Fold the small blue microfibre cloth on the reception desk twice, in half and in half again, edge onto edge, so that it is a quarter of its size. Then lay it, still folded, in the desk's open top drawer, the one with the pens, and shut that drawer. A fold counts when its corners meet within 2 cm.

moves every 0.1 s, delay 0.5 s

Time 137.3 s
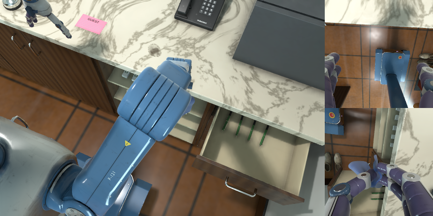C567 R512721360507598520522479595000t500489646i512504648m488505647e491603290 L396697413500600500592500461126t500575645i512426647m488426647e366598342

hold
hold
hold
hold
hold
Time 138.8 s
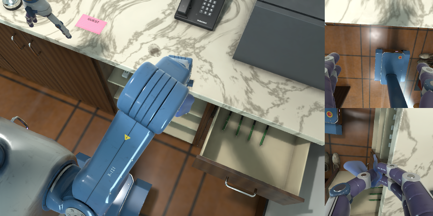C567 R514723364507598520521479595000t500489646i512504648m488505647e491605294 L396697412500600500592500461126t500575645i512426647m488426647e366598342

R507511526
R507510526503500499500
R507510525504500499500
R506509525504500498500
R506508525504500498500
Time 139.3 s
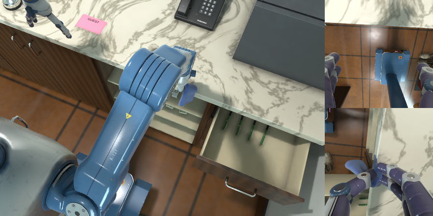C567 R517731377508597522519477595000t500489646i512504648m488505647e489614308 L396697412500600500592500461126t500575645i512426647m488426647e366598342

R506507525504500498500
R506505524504500498500
R506504524505500498500
R505502523506500498500
R505502521505500498500
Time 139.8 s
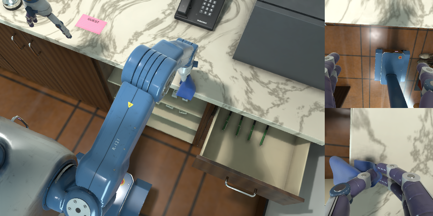C567 R521737393511596527518471594000t500489646i512504648m488505647e488624317 L397697412500600500592500461126t500575645i512426647m488426647e366598342

R504501519504500498500
R503501516504500498500
R501500508
R500499501
hold
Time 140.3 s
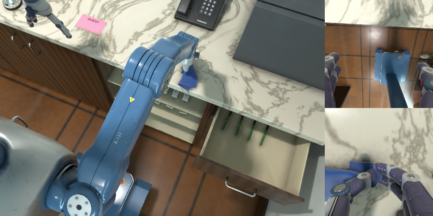C567 R525740407513593534517464592000t500489646i512504648m488505647e488634324 L396697413500600500592500461126t500575645i512426647m488426647e366598342

hold
R499491492499500500500
R499483486498500501500
R499476482497500502500
R499473479495500502500
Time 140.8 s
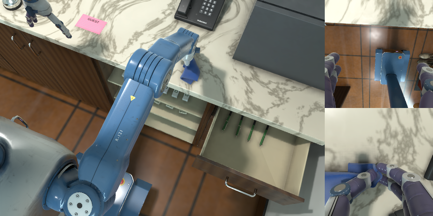C567 R526741414515592537516460590000t500489646i512504648m488505647e487639327 L396697413500600500592500461126t500575645i512426647m488426647e366598342

R500471478494500502500
R500472478494501502500
R498474478494502503500
R496477477494503503500
R492483476493506504500
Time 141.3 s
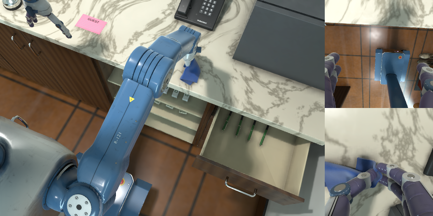C567 R526734409513593535517464592000t500489646i512504648m488505647e487633324 L396697413500600500592500461126t500575645i512426647m488426647e366598342

R489490477492510505500
R488497484494513506500i500491496
R489502490496516505500
R490504494498517504500
R491505496498518504500
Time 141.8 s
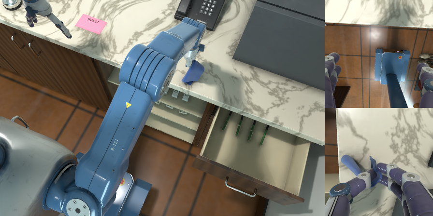C567 R525722398510596525521474594000t500489646i512504648m488505647e487622317 L396697413500600500592500461126t500575645i512426647m488426647e366598342

R491504497499519503500
R491505498499519503500
R490505498499519503500
R491505498499517503500
R492504498500516503500
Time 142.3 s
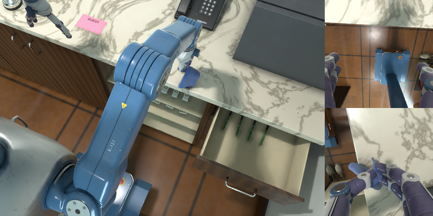C567 R519722392506599515547484587000t500489646i512503647m488505647e485619316 L396697413500600500592500461126t500575645i512426647m488426647e366598342

R493504498500515503500
R495502498500509502500
hold
hold
hold
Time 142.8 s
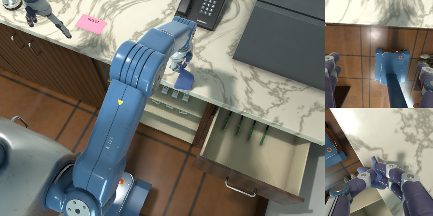C567 R515725392505599511573489568000t500489646i512503647m488505647e483621318 L396697413500600500592500461126t500575645i512426647m488426647e366598342

hold
hold
hold
hold
R502500501502507500500
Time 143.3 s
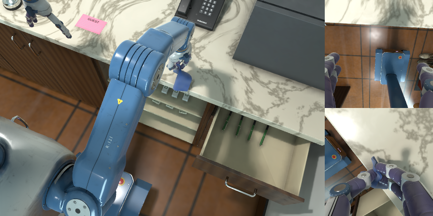C567 R514726392503599511580491559000t500489646i512503647m488506647e482622319 L396697413500600500592500461126t500575645i512426647m488426647e366598342

R504502504504513500500
R506503507506517500500
R506503508507518500500
R506503508506519500500
R505503506505520501500
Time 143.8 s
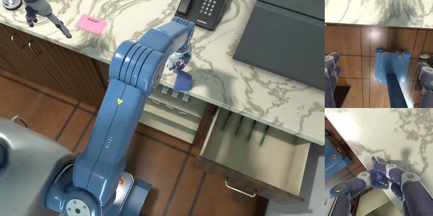C567 R514726392503599511580491559000t500489646i512503647m488506647e482622319 L396697413500600500592500461126t500575645i512426647m488426647e366598342

R503501504504519502500
R502501503504519503500
R502500503503520503500
R502501502503520503500
R501500502503519504500
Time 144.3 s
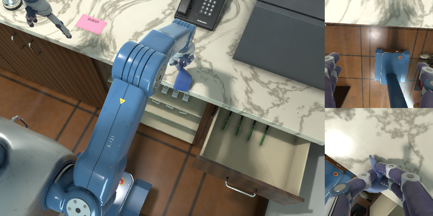C567 R517728397507598518594487531000t500489646i512503647m488506647e483623320 L396697412500600500592500461126t500575645i512426647m488426647e366598342

R501501502503519504500
R501501502502519504500
R501501501502519503500
R502500502502520503500
R502500502503520504500
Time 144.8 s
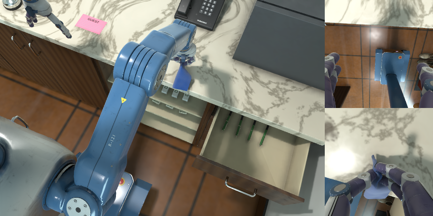C567 R519729400509597521600492495000t500489646i512503647m488506647e484625321 L396697413500600500592500461126t500575645i512426647m488426647e366598342

R501501502503519504500
R501501502503519503500
R501501502502520503500
R501500502502520504500
R502501502503519504500
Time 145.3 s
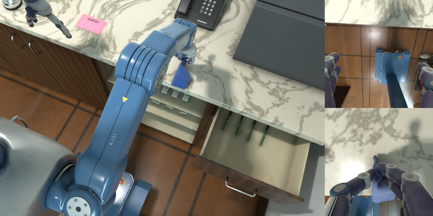C567 R520730402510597521594499465000t500489646i512502647m488506647e484628322 L396697413500600500592500461126t500575645i512426647m488426647e366598342

R502501502503519504500
R502502502502519504500
R501501502502519504500
R501501502503520504500
R501501502503520504500
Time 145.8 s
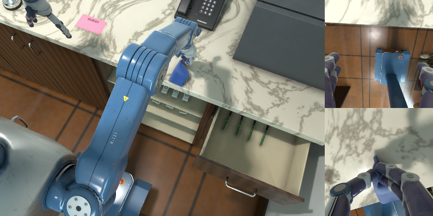C567 R521731404510597522574507433000t500489646i512502647m488506647e484630324 L396697413500600500592500461126t500575645i512426647m488426647e366598342

R501501502502519504500
R501502501502519505500
R501503500502519505500
R501503500502519504500
R500503499502519504500
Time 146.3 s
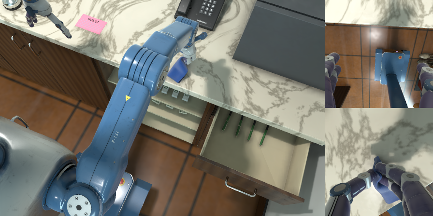C567 R522732407511597523545515412000t500489646i512502647m488506647e485633325 L396697413500600500592500461126t500575645i512426647m488426647e366598342

R499504498502519504500
R499506496501517504500
R498505496500515504500
R498504494500509503500
hold
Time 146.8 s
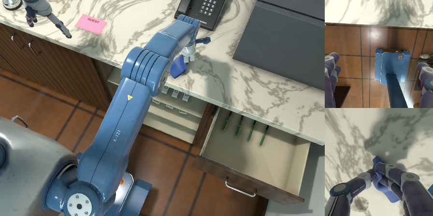C567 R524733410511597523512521403000t500489646i512502647m488506647e486637327 L397697413500600500592500461126t500575645i512426647m488426647e366598342

R496504491
hold
R496505492
R495509496500500500500
R494513501503500499500
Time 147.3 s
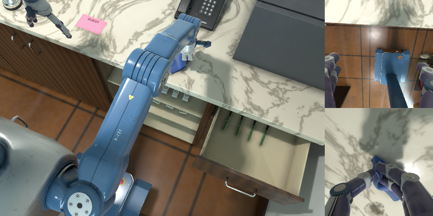C567 R525734411511597523487524404000t500489646i512502647m488506647e486640328 L396697413500600500592500461126t500575645i512426647m488426647e366598342

R494515504505500498500
R494514505505500497500
R494513504505500497500
R495511503505500498500
R496508500
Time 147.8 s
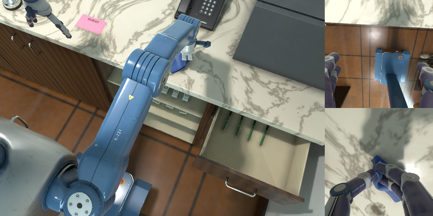C567 R524735412511596524487525404000t500489646i512502647m488506647e486640328 L396697412500600500592500461126t500575645i512426647m488426647e366598342

hold
hold
hold
hold
hold
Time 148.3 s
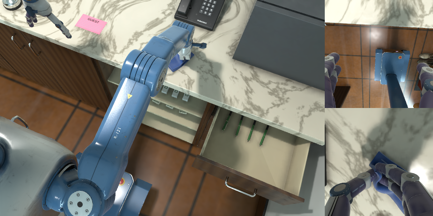C567 R523741419516593534489536407000t500489646i512502647m488506647e484644330 L396697413500600500592500461126t500575645i512426647m488426647e366598342

R496505490t500506497i500498498m500497498
Rt500498498i500509499m500506499
Rt500492499i500516500m500512500
Rt500491500i500516500m500513500
Ri500512500m500510500
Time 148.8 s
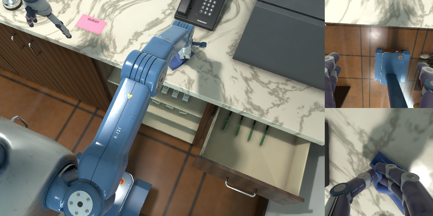C567 R523740420516592535489537408000t500489646i512502647m488506647e484645330 L396697412500600500592500461126t500575645i512426647m488426647e366598342

Ri500505500m500504500
Rt500499500i500501500
R496504490
R496499491
R496492491
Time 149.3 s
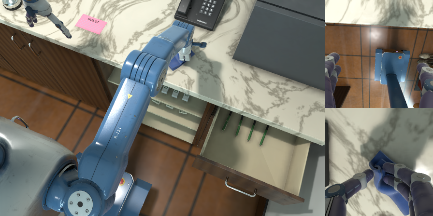C567 R523740420516592535489537408015t500483645i512515647m488515647e484644330 L396697413500600500592500461126t500575645i512426647m488426647e366598342

R495487491
R493485489
R487488483493500503500
R480491477488500505500
R476493473485500506500
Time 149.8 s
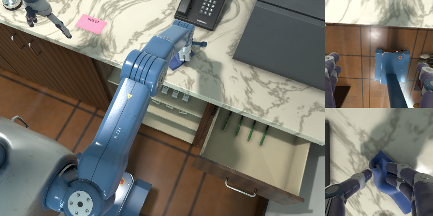C567 R523739420516592535489537408023t500480646i512519646m488519646e484644330 L396697413500600500592500461126t500575645i512426647m488426647e366598342

R475495470485500507500
R478499473487500506500
R482501477489500505500
R488504482
hold
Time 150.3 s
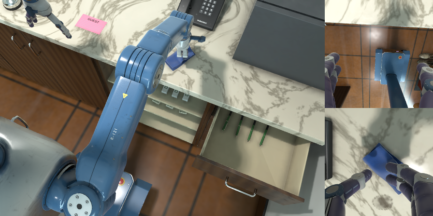C567 R519730416513595527488529405023t500480646i512519646m488519647e482637328 L396697412500600500592500461126t500575645i512426647m488426647e366598342

hold
hold
R497503492
hold
R496504493498497500500
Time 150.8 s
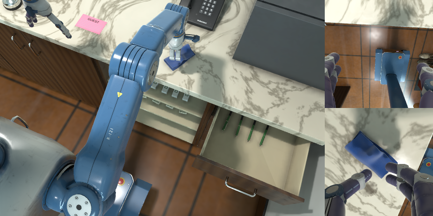C567 R512728409506599512486513402023t500480646i512519646m488519647e479634328 L396697412500600500592500461126t500575645i512426647m488426647e366598342

R495507493498492500500
R494510493497487500500
R494511493496483500500
R493512493496481500500
R492513492496481500500
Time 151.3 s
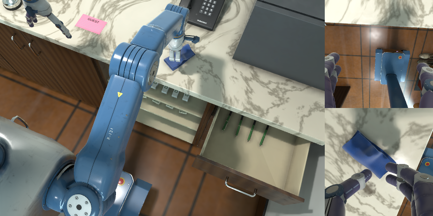C567 R512728408506599512486513402023t500480646i512519646m488519647e479634328 L396697412500600500592500461126t500575645i512426647m488426647e366598342

R492514491496481500500
R492513490496481500500
R491515489496481500500
R491515489496481500500
R491516488495481500500
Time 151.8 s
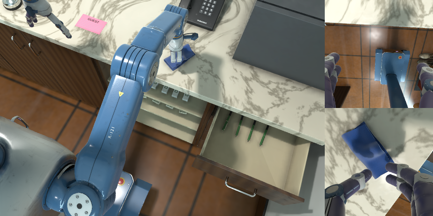C567 R510732409504599509513509401023t500480646i512519646m488519647e479638330 L396697413500600500592500461126t500575645i512426647m488426647e366598342

R491516487495481500500
R492518486495483501500
R492522485495487501500
R493524484496491501500
R492524482496493501500
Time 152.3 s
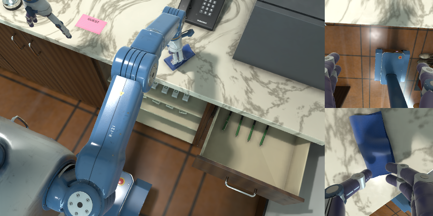C567 R508736410504600507546505411023t500480646i512519646m488519647e479643332 L396697412500600500592500461126t500575645i512426647m488426647e366598342

R494520481496498502500
R495515480496505502500
R497511479496511502500
R497510477496516501500
R498510476497519501500
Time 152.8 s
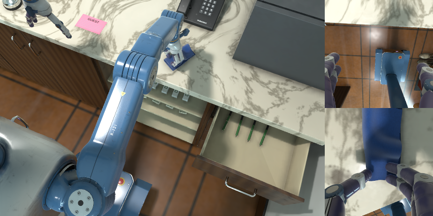C567 R507742411503600505565502424023t500480646i512519646m488519647e478649334 L396697413500600500592500461126t500575645i512426647m488426647e366598342

R498509476497520502500m500502501
R499508477496520502500i500501501
R499508477496520502500
R499508478497520502500i500502501
R499507479497519502500m500502501
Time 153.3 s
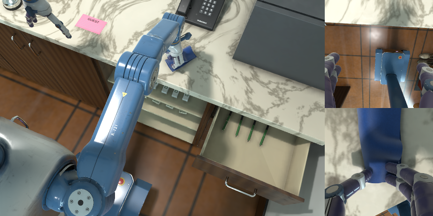C567 R508744409504600504554501416021t500480646i512518646m488518646e479650334 L396697412500600500592500461126t500575645i512426647m488426647e366598342

R499507479497519502500m500503501
R500507479497520502500
R500506480497520501500
R500505482497519501500
R500505483498519501500m500503501
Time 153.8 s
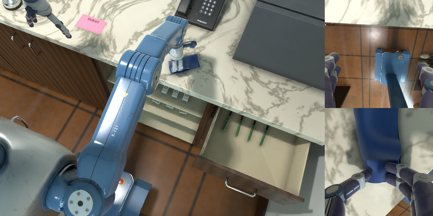C567 R510744406503600503524502403021t500480646i512518647m488518646e481647332 L396697413500600500592500461126t500575645i512426647m488426647e366598342

R501505483498517502500i500503501
R501505485498512502500
hold
R497501490i500502500
R496494491
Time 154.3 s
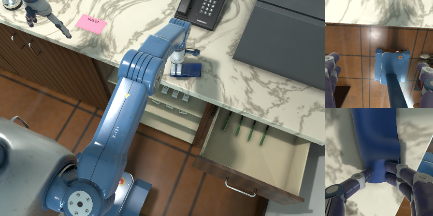C567 R513744401502600501487501401022t500480646i512518647m488519647e482645331 L396697412500600500592500461126t500575645i512426647m488426647e366598342

R497486491499500500500i500502500
R500479490500500500500i500499500m500499500
R504474487501500499500
R508472484502500499500m500498499
R510475484502499499500
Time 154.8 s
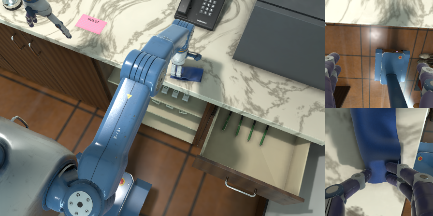C567 R514744400501600500473501404023t500480646i512519647m488520647e484644330 L396697412500600500592500461126t500575645i512426647m488426647e366598342

R508480486502499499500
R505486489
R502493494
hold
hold
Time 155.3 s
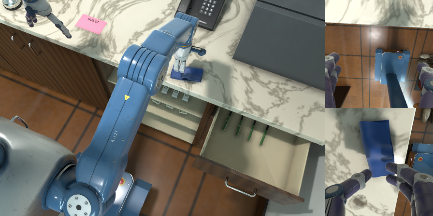C567 R518730397503600504473505404023t500480646i512519647m488519647e484634325 L396697412500600500592500461126t500575645i512426647m488426647e366598342

hold
R501508495498498500500t500499500i500501500m500501500
R503518493495495501500
R504529489492494503500
R504533488492494503500
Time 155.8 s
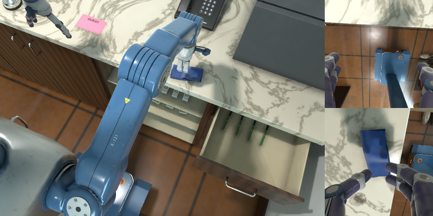C567 R520726394503600505474506404022t500480646i512519647m488519646e486628322 L396697413500600500592500461126t500575645i512426647m488426647e366598342

R502529490494496502500
R499522491
R497516492499499500500
R496514491
hold
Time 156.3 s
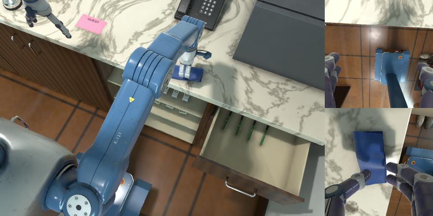C567 R521735392500600497480498402024t500479646i512520647m488520646e488635324 L396697412500600500592500461126t500575645i512426647m488426647e366598342

R497505493
hold
hold
Rt500504500i500494500m500495500
R496503491
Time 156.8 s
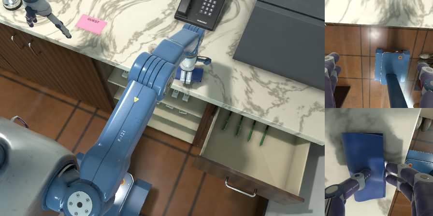C567 R522744391500600494483494402024t500479646i512520647m488520646e489643327 L396697412500600500592500461126t500575645i512426647m488426647e366598342

Rt500504500i500494500
Rt500504500i500494499m500495500
Rt500504500i500494499m500495500
Rt500504500i500495500m500495500
Rt500504500i500495500m500495500
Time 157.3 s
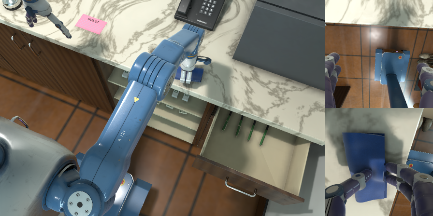C567 R522744392500600495483495402020t500481645i512518647m488518647e489643327 L396697412500600500592500461126t500575645i512426647m488426647e366598342

Rt500504500i500495500m500495500
Rt500505500i500495500m500495500
Rt500505500i500495500m500494500
Rt500505500i500494500m500494500
Rt500501499i500493499m500493499
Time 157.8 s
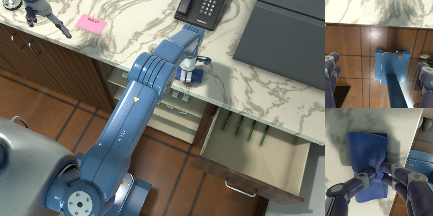C567 R522744392500600495483495402008t500486645i512510646m488512647e489643327 L396697412500600500592500461126t500575645i512426647m488426647e366598342

Rt500505498i500495498m500496498
Rt500509496i500493496m500493496
Rt500513495i500491495m500491495
Rm500491496
R496502491
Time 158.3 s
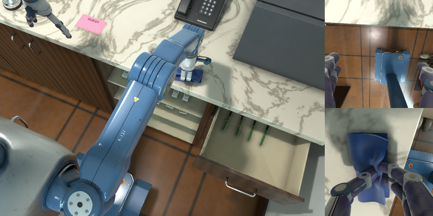C567 R522744392500600495483495402000t500489646i512506648m488507648e489643327 L396697412500600500592500461126t500575645i512426647m488426647e366598342

R496497493500501501500
R496491496501503500500
R496487497502503500500
R495488497502503500500
R496492495
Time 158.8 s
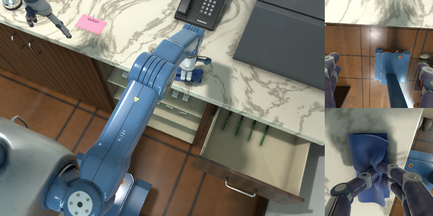C567 R522744392500600495483495402000t500490646i512505647m488505647e489643327 L396697413500600500592500461126t500575645i512426647m488426647e366598342

hold
hold
hold
hold
R497500498497499501500
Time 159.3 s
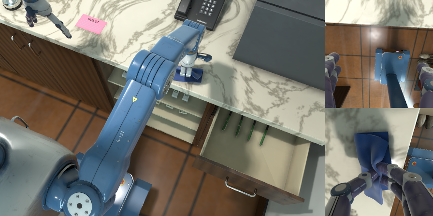C567 R522738394500600499479499402000t500490646i512505647m488505647e489639326 L396697412500600500592500461126t500575645i512426647m488426647e366598342

R497500501494499502500
R495501501492498502500
R493503496493498502500
R493505489498499502500
R493505482503501500500
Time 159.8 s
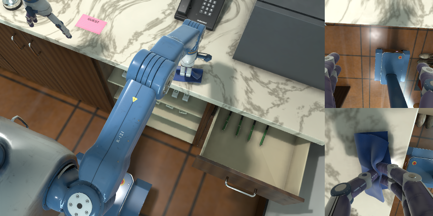C567 R522738393500600499479499402000t500490646i512505647m488505647e489638326 L396697413500600500592500461126t500575645i512426647m488426647e366598342

R493502479506502499500
R494501481508502499500
R495505481509502499500
R495510481509502498500
R497510485509502498500
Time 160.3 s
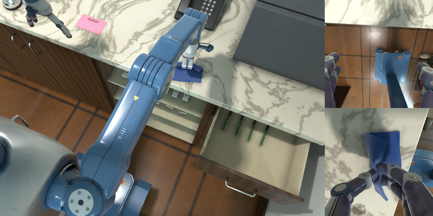C567 R524735400500600496481496402000t500490646i512505647m488505647e488648329 L397698413500600500592500461126t500575645i512426647m488426647e366598342

R498508489507502499500
R499504493
R499500496
hold
hold
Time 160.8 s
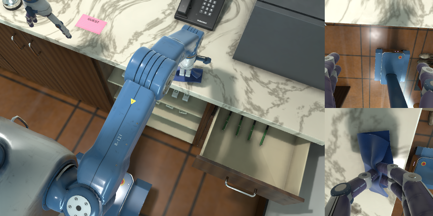C567 R522737393503599510478511403000t500490646i512505647m488505647e489632322 L396697412500600500592500461126t500575645i512426647m488426647e366598342

hold
hold
R498500496
R497501495500502500500
hold
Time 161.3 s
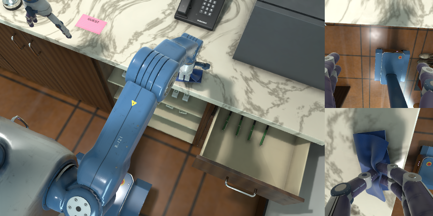C567 R521739391503599516477517404000t500490646i512505647m488505647e490629320 L396697413500600500592500461126t500575645i512426647m488426647e366598342

hold
hold
hold
Rt500510496i500493497m500493497
Rt500502497i500502498m500502498
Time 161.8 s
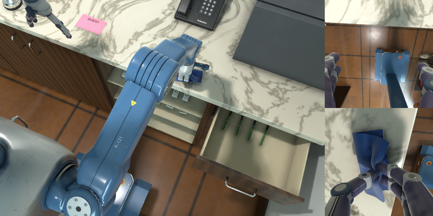C567 R521740390504599516475516404000t500490646i512505647m488505647e490629320 L396697412500600500592500461126t500575645i512426647m488426647e366598342

Rt500492499i500512499m500511499
Rt500489500i500515500m500514500
Rt500489500i500514500m500514500
Rt500494500i500507500m500507500
Rt500498500
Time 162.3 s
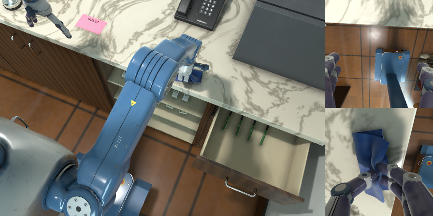C567 R521740390504599516475516405000t500490646i512505647m488505647e489629320 L396697413500600500592500461126t500575645i512426647m488426647e366598342

hold
R499494497
R499486495
R500480495500498500500
R502479495499495499500
